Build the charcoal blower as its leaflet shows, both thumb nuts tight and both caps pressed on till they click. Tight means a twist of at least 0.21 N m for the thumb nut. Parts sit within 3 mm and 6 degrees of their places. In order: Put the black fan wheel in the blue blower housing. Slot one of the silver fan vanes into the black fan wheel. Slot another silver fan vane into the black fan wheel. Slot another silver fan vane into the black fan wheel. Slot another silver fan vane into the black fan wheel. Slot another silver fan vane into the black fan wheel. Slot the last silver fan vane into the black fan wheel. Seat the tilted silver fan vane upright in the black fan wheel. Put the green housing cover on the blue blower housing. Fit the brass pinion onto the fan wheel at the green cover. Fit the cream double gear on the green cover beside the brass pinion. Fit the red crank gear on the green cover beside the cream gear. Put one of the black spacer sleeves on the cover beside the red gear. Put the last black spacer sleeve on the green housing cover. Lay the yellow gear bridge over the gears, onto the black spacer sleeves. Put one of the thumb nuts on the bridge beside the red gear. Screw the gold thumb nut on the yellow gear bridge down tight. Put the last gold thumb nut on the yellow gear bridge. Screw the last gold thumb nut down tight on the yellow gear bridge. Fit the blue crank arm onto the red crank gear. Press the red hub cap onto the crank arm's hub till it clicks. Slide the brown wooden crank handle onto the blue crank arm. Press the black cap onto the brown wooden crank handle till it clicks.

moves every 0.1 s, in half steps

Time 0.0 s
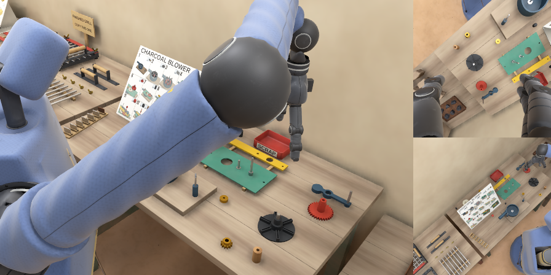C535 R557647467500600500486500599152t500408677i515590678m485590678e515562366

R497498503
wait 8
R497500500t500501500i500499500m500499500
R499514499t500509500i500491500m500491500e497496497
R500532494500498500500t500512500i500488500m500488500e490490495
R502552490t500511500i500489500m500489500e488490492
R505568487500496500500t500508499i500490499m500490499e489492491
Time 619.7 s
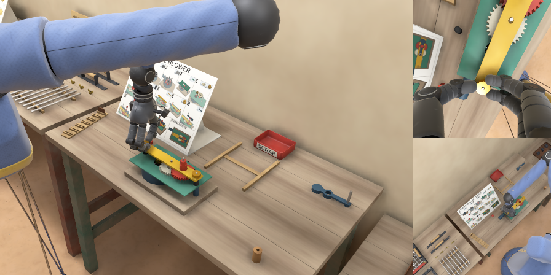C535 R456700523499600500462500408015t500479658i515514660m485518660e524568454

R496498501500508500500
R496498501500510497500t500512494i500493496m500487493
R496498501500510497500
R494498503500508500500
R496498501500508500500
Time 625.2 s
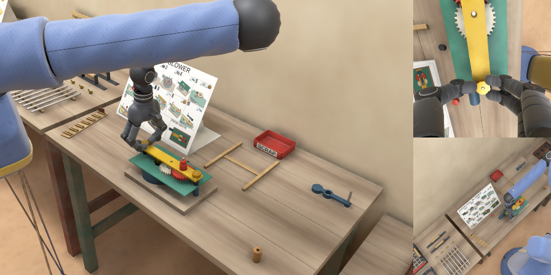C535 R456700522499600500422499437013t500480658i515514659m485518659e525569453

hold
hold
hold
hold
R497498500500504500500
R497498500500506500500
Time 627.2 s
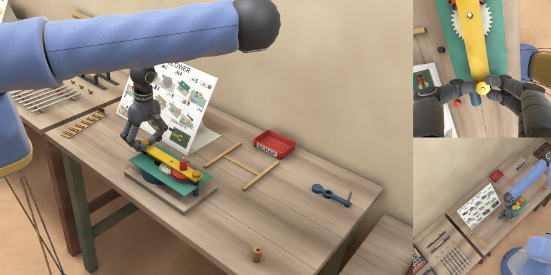C535 R456700522499600500419499441015t500478659i515513659m485519660e525570453

Rt500497500i500504500m500503500
Rt500496500i500506500m500504500
Rt500487500i500516500m500513500
Rt500489500i500519500m500513500
Ri500513501m500509500
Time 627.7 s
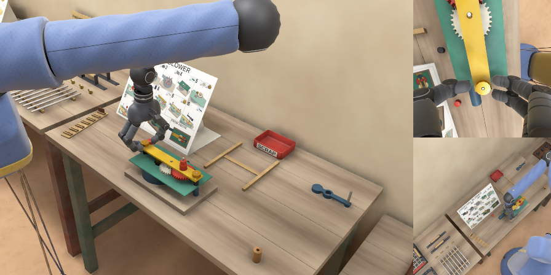C535 R456701522499600500419499441042t500466659i515531659m485532660e525570453

Rt500498500m500503500
R497494500
R497486500
R497478500
R497474500
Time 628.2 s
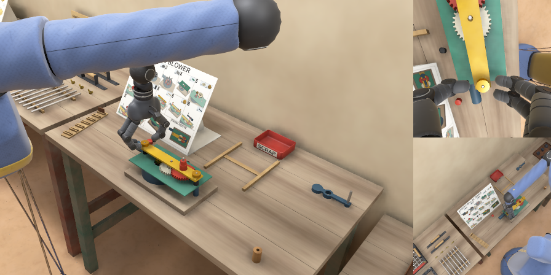C535 R457698522499600500419499441045t500465659i515533660m485533660e525568452

R496474501
hold
hold
R499498501
hold
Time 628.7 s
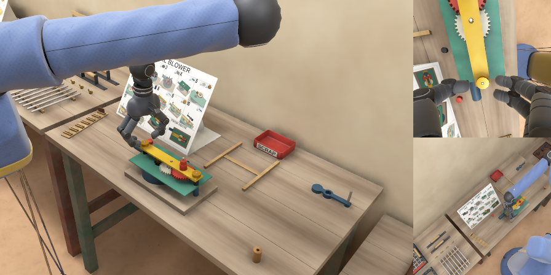C535 R456695522499600500419499441045t500465659i515533660m485533660e525566452

hold
R499494499
R507478499499496499500
R521462500500494497500
R543454496501494499500
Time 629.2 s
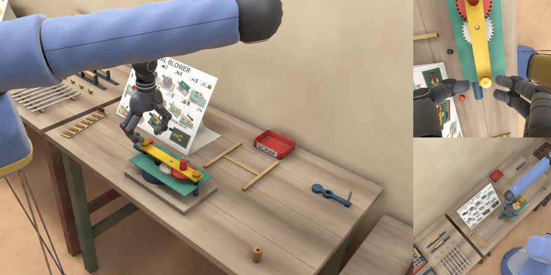C535 R460690522500600500421500439045t500465659i515533660m485533660e525563449

R564456490500494500500e503470427
R583470484500494500500e504478418
R593486477500494500500
R602496475499496499500
R604498475499496499500
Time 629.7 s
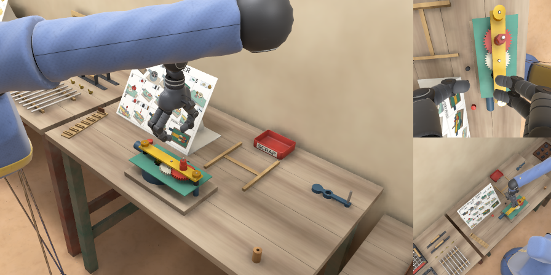C535 R484685517499600500424499435045t500465659i515533660m485533660e526560429

R602496475500496497500e498504426
R602496472500496497500e497502432
R602498475500496497500e497506440
R603500476499496499500e498508450
R604506478499496499500e497512462
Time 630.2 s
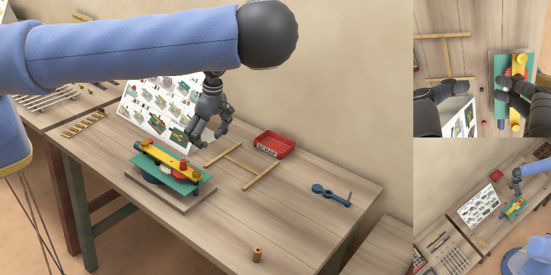C535 R512686510499600499426499432045t500465659i515533660m485533660e525561412

R606506482499496499500e498508472
R604508481499496499500e500510479
R606508479499496499500e499510484
R606508479499496499500e500510492
R607510481499496499500e503510500
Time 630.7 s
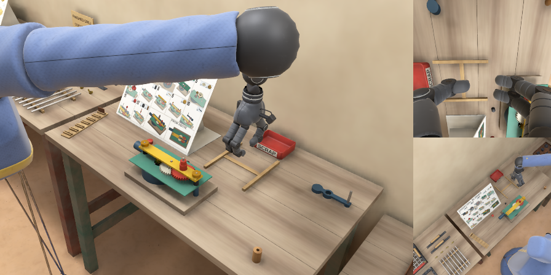C535 R541689505498600498429497429045t500465659i515533660m485533660e525563407

R606508482499496499500e504510507
R606510482499496499500e505510514
R604510483500496497500e505512520
R605506485500496497500e504510529
R606508482499496499500e505514536
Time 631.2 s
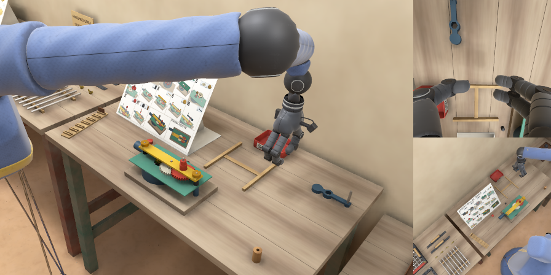C535 R570692500497600498432496427045t500465659i515533660m485533660e526564411

R604506481499496499500e507514543
R601510481499496499500
R599514480499496499500
R591526482500496497500
R581540482
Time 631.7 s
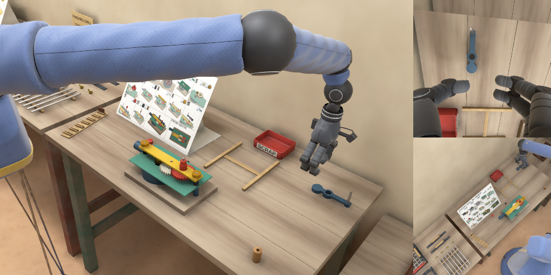C535 R597698495496600497435495424045t500465659i515533660m485533660e527569423

R563554486e508570550
R544558489
R526554490
R516536494
R506518497
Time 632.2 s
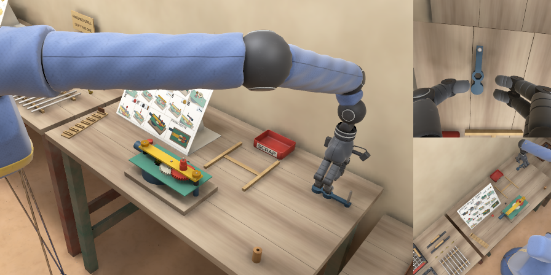C535 R607710492497600497435496424045t500465659i515533660m485533660e528581431

hold
R496498501499498499500
hold
hold
hold
hold
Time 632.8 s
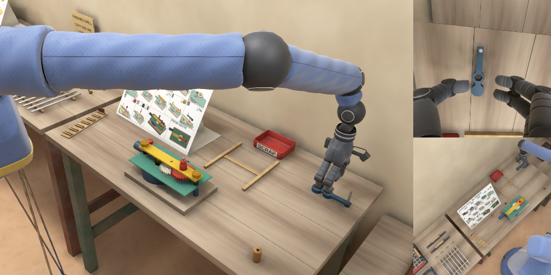C535 R607711492497600496435496424045t500465659i515533660m485533660e528581432

R496500501
R497504503500502500500
R500510503
R501514504
R501516504500502500500
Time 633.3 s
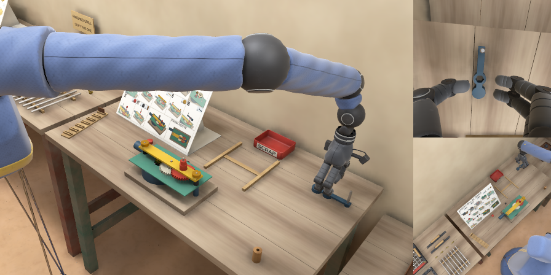C535 R608714493497600497435495424045t500465659i515533660m485533660e528584434

R500516506
R500518503
R499518501
R499516501
R499512501e499532514
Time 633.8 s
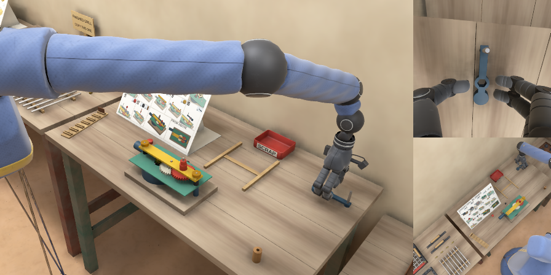C535 R608720494497600497434495425045t500465659i515533660m485533660e528588437

R496508501e497534511
R496506498e497530511
Re498518515
hold
hold
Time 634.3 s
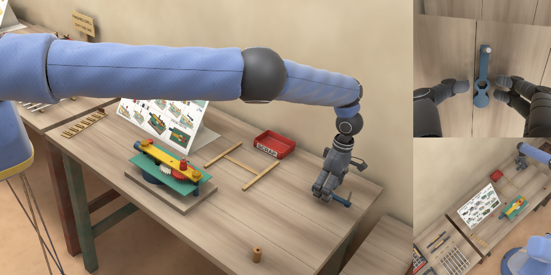C535 R608721494497600497434495425045t500465659i515533660m485533660e528591436

hold
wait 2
R496498501
R496500501
R497502500
hold
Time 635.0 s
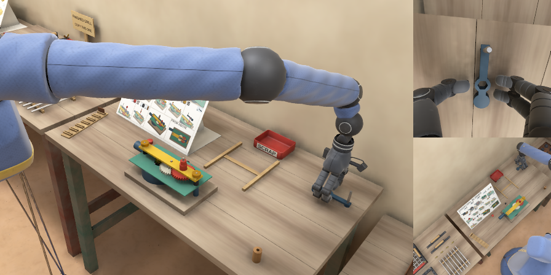C535 R608722494497600497434495425045t500465659i515533660m485533660e528592437

R496500498
R494500500
R494502500
R496500501
R497500500
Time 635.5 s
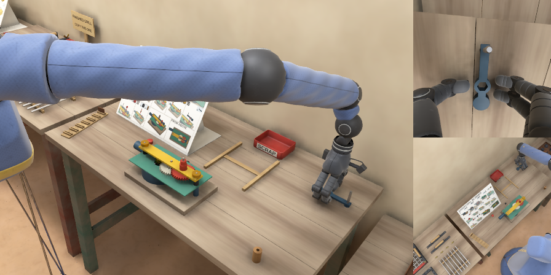C535 R608723494497600497434495425045t500465659i515533660m485533660e528592437

R497500500
R497500500
R497500500
R496500498
R494502500
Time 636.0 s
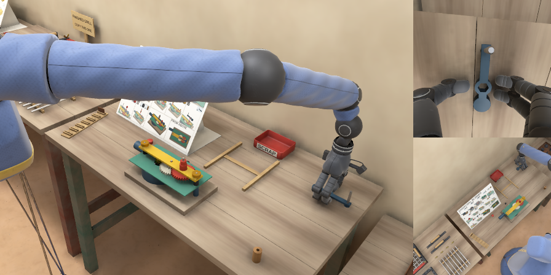C535 R608724494497600497434496425045t500466658i515533660m485533660e528593437

hold
R496494498
R496494498
R497496500
hold
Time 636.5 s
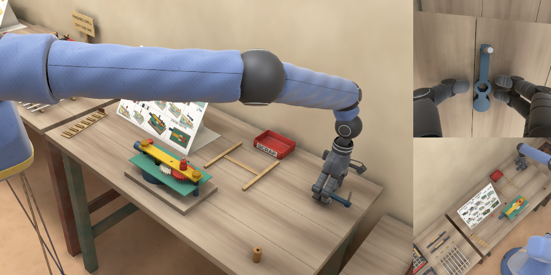C535 R608724494497600497434496425045t500466658i515533660m485533660e528593437

hold
hold
Rt500503500i500495500m500495500
hold
Rt500503500i500495500m500495500
Rt500505500i500495500m500495500
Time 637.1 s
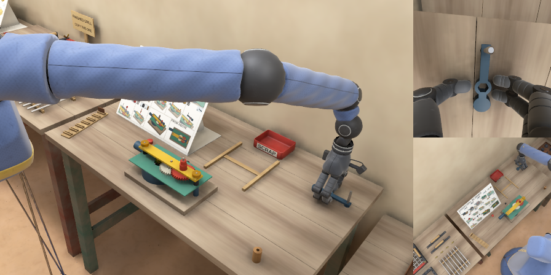C535 R608724494497600497434495425039t500468658i515529660m485529660e528593437

Ri500495500m500495500
Rt500504500i500495500m500495500
Rt500503500i500495500m500495500
Rt500503500i500495500m500495500
Rt500503500i500495500m500495500
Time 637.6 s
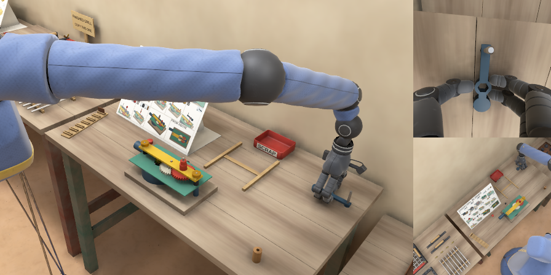C535 R608724494497600497434495425027t500473659i515523660m485522660e528593437

Rt500504500i500495500m500501500
Rt500499500i500499500m500499500
R496498498t500504498i500497498m500495498
Rt500509495i500493496m500491496
Rt500510495
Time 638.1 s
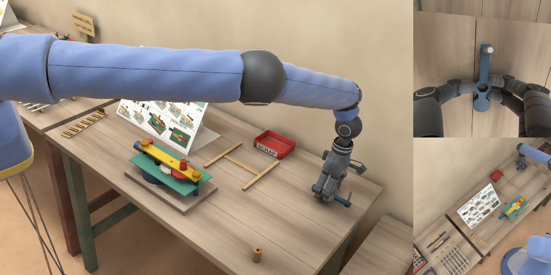C535 R608724494497600497434495425022t500475658i515519659m485520660e528593437

R496498501t500510496i500492497m500491497
hold
Rt500510496i500491497m500490496
R497500500i500492497m500491496
Rt500511495i500491496m500490495
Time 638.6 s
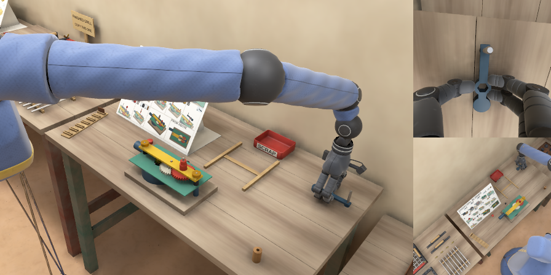C535 R608724494497600496434495425021t500476658i515519660m485520660e528593438

R496498498t500513494i500490495m500488495
Rt500514493i500489494m500487494
hold
Ri500489495
hold
hold
R497498500
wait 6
R497494500
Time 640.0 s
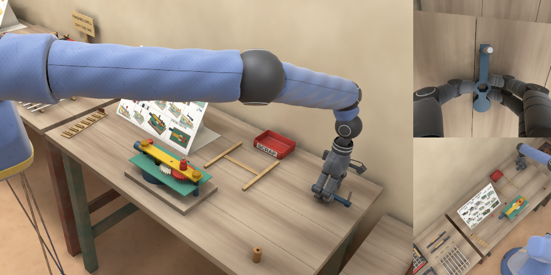C535 R608724494497600496434495425021t500476658i515519660m485520660e528593438

R497492500
R497486500t500512494i500490495m500488494
R494480500t500509496i500492496m500490495
R494476500t500511495i500491495m500489494
R497476500t500512495i500490495m500488494
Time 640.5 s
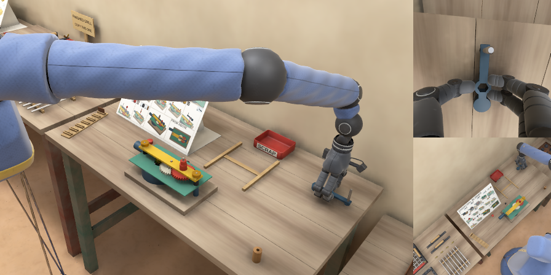C535 R608722494497600497434495425021t500476658i515519660m485520660e528591436

R497476500t500513493i500489494m500487493
R497478500
R497480500
R496482498t500513494
R496486498
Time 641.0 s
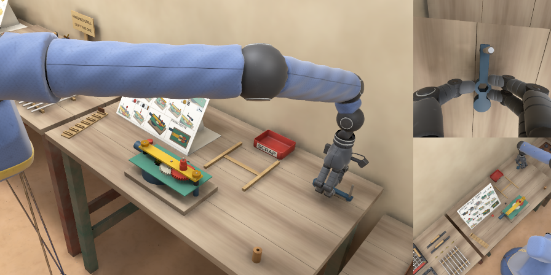C535 R608718494497600497434496425021t500476658i515519660m485520660e528589435

R496488498
R497490500
hold
hold
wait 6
R494494500
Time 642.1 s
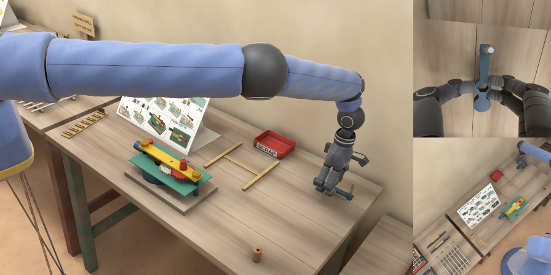C535 R608717494497600497434495425021t500476658i515519660m485520660e528588435

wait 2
R497494500
hold
R497492500500502500500
R493474498500508500500
R489454499499514501500
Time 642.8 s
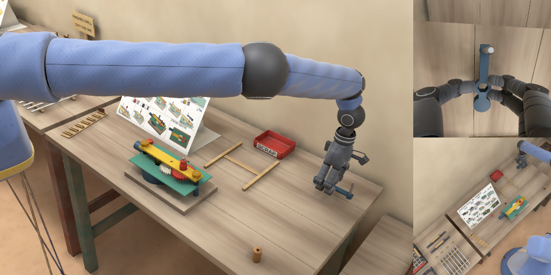C535 R608714494497600497431495427021t500476658i515519660m485520660e528588434

R486430499499520501500
R479418500497526503500
R470418497497532503500
R462434497497534503500
R459452497497536503500
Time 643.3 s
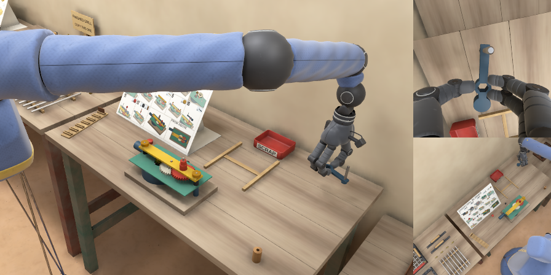C535 R601696493495600496415493448021t500476658i515519660m485520660e528579426

R458466498499538501500e498484480
R453472499499538501500e497476476
R449474498500538503500e497484470
R446474498501538501500e497494464
R446478495500538500500e496492466
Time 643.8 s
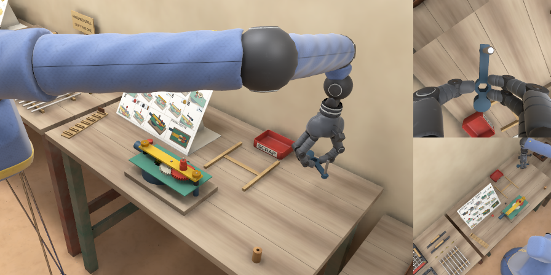C535 R589690493494600498402493481021t500476658i515519660m485520660e527573415

R446476495500538500500e496484471
R448474496500536503500e494488470
R448474496500536503500e496498469
R449476498501538501500e496504466
R449478498501538501500e494492470
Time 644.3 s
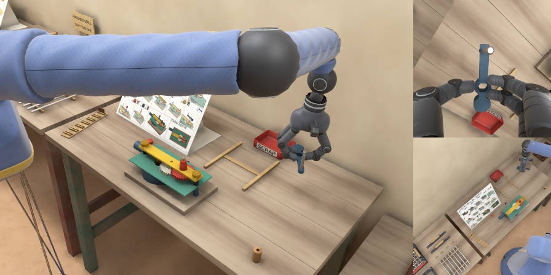C535 R576685492493600501401493515021t500476658i515519660m485520660e525570404

R445482499501538501500e493486474
R442482499500538500500e493490474
R441484497499538501500
R441486497500536503500
R441490497501536501500
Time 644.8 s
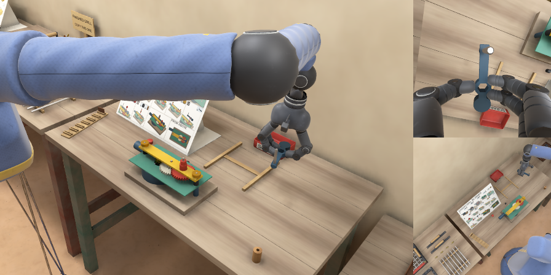C535 R562682491494600503412493548021t500476658i515519660m485520660e523568394

R441492497501538501500
R439492499501538501500
R439494499500536500500
R439492499500536500500e494506476
R441492497500538503500e494504478
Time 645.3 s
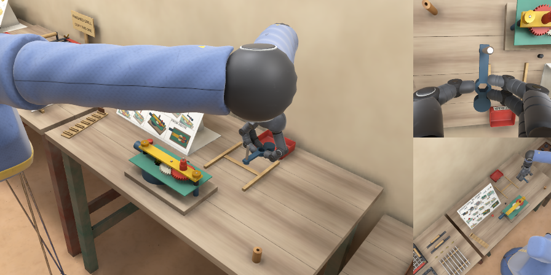C535 R548682491496600505431494572021t500476658i515519660m485520660e521570386

R441492497500538503500e494506478
R439492499501536501500e494510478
R439490499500536500500e495506480
R439492499500538500500e495494486
R441494500501538501500t500513495i500488494m500486492e493484490
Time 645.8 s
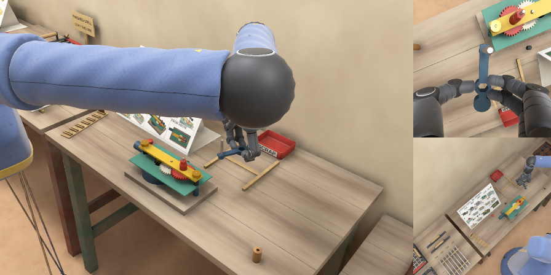C535 R532681490498600507463493593021t500476658i515519660m485520660e519570381

R439494501501536501500e495490491
R439494499499536501500e497500494
R442496502499538501500e499506496
R445498505501538501500e499506496
R446498503501536501500
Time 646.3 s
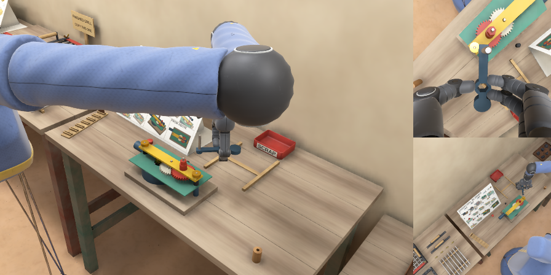C535 R517681490500600507497493600021t500476659i515518660m485520660e519569380

R446498503500536500500
R445500505500538500500
R444498507500538500500
R446498506500538503500
R446498503500536503500e504498513
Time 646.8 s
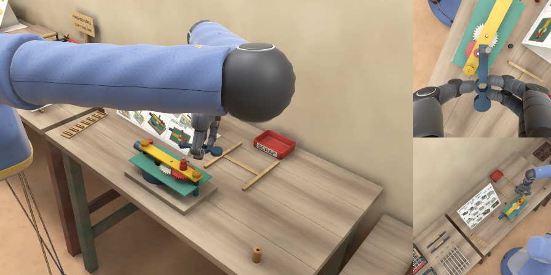C535 R503681492502600507531493595021t500476659i515518660m485520660e520569383

R449500503500536500500e505496514
R450502505500538500500e506500519
R450506505500538500500e506506522
R456508505500536500500e506506522
R464514503500532500500e506508519
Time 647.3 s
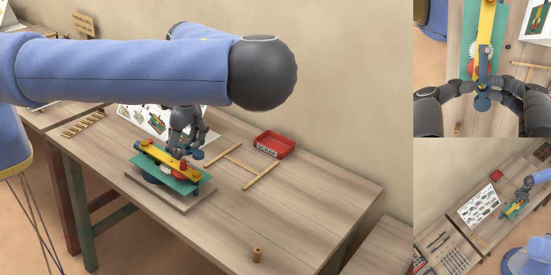C535 R493683493505600506559492581020t500476659i515518660m485520660e522569390

R473516500500528500500e505510512
R482514501501522501500e503512506
R486510499501514501500e500510500
R492504500500508500500e500506497
R494500500
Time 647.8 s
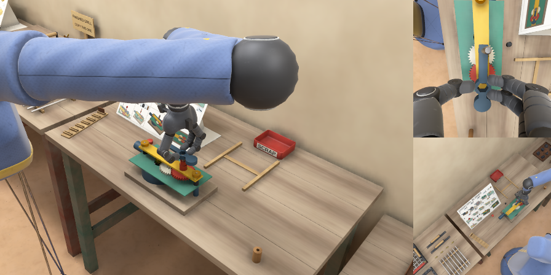C535 R489688492505600505572493569020t500476659i515518660m485520660e523570394

hold
hold
hold
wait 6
R500498503
R501502504497502500500
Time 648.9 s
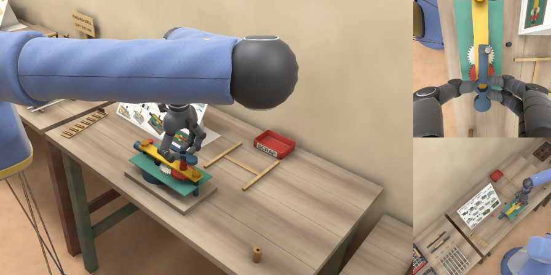C535 R489688493505600505572493569020t500476659i515518660m485520660e523570394

R501504504
R500506506497502500500
R500508503499500501500
R497508500
R496508498500500500500
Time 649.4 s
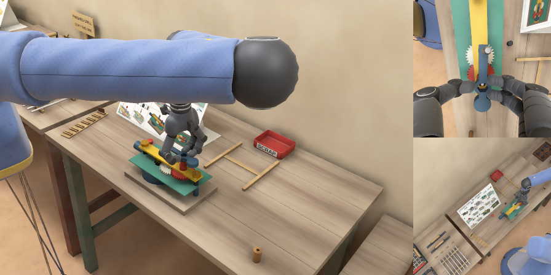C535 R490690493504600503573495568020t500476659i515518660m485520660e524571397

R497506500
R499504501
R497500500
hold
hold
hold
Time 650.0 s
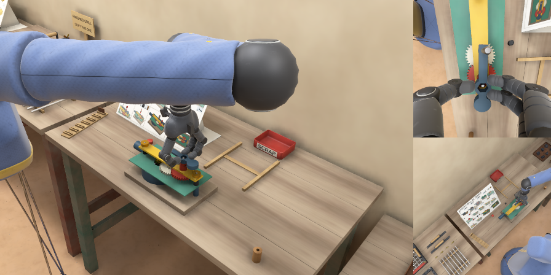C535 R490692493504600503573495568020t500476659i515518660m485520660e524572397

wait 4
R496498501
R497498503501504499500
hold
R497498500
hold
R497500500
R497502500
R497496500
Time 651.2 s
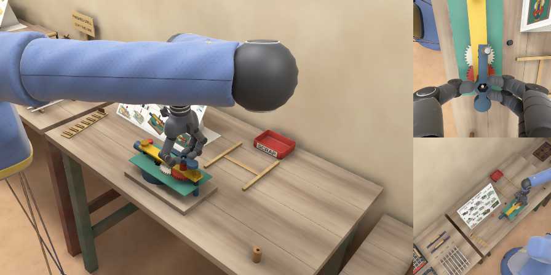C535 R490692493505600504574494567020t500476659i515518660m485520660e524573397

hold
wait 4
R496496501
hold
R496496501
hold
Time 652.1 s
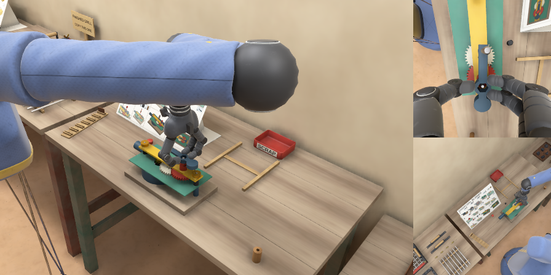C535 R489692494505600504574494567020t500476659i515518660m485520660e524573397

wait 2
R497498500
hold
R496500501
hold
R497496500
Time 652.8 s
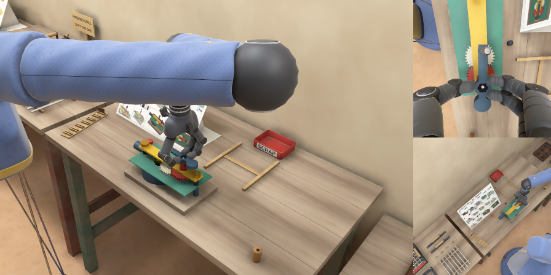C535 R489692494505600504574494567020t500476659i515518660m485520660e524573397

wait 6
R496496501
hold
hold
hold
R496496501
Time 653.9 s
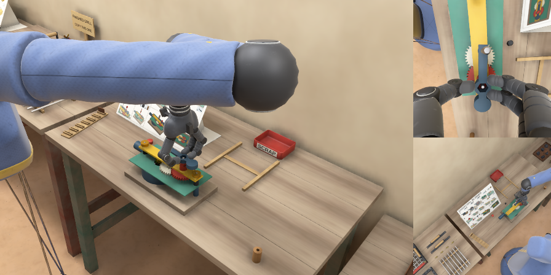C535 R489692494505600504574494567020t500476659i515518660m485520660e524573397

hold
R496498501
hold
R497500500
hold
R497500500
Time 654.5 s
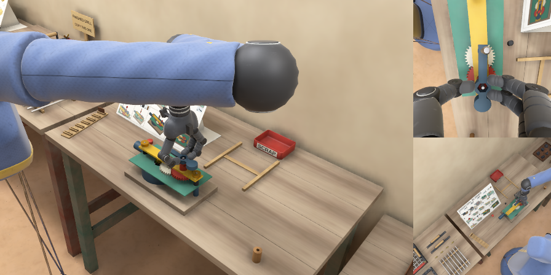C535 R489693494505600504574494567020t500476659i515518660m485520660e524573398

hold
R496498501
R496498501
R497500500
hold
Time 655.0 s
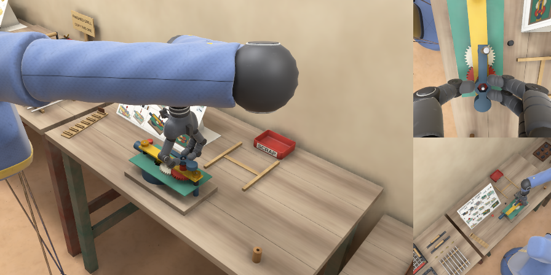C535 R489694494505600504574494567020t500476659i515518660m485520660e524574398

R497498500
R496498501
R496500501
Rt500513493i500490494
R497498500
